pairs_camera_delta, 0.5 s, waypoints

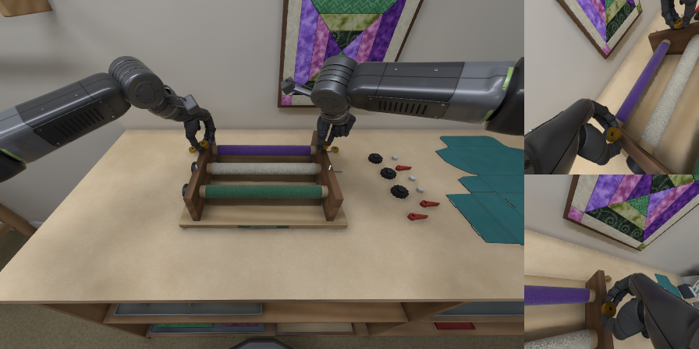R 174 -87 557, 0 72 70, 54 -59 60, 20, tips 17 28 124, 24 64 125, 6 64 125, -10 40 58, -21 40 52. L -166 -87 558, -1 71 70, -46 62 -63, 20, tips 15 -29 124, 24 -64 125, 6 -64 125, -10 -40 59, -21 -40 53. Base. Head 0 36. Camera 462, 0 -71 -70

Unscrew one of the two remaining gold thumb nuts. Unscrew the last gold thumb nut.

R: position x=+1 y=+0 z=+0 rotation rx=+0.1 ry=-38.9 rz=-38.0 grip=-15 thumb thumb_x=+1 thumb_y=+26 thumb_z=-9 index index_x=-2 index_y=-13 index_z=-4 middle middle_x=+0 middle_y=-12 middle_z=-5 ring ring_x=+0 ring_y=+1 ring_z=-1 little little_x=+0 little_y=+1 little_z=-1 | L: position x=+1 y=-1 z=+0 rotation rx=+0.1 ry=-38.7 rz=-38.7 grip=-15 thumb thumb_x=+3 thumb_y=-27 thumb_z=-10 index index_x=-2 index_y=+11 index_z=-4 middle middle_x=+0 middle_y=+12 middle_z=-5 ring ring_x=+0 ring_y=-2 ring_z=-3 little little_x=+0 little_y=-1 little_z=-1 | base forward=+0 left=+0 turn_left=+0.0
